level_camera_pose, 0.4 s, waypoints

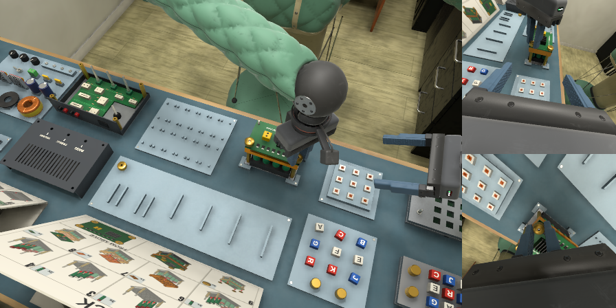R 134 605 356, 0 100 0, -87 0 -49, 20. L 293 562 319, -85 41 34, 38 0 93, 96. Base. Camera 698, -1 86 52, 100 1 0
R533651339500600500413500451020 L573640330415541534538500593096 B500500500

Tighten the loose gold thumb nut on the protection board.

R533651339501600500400500492000
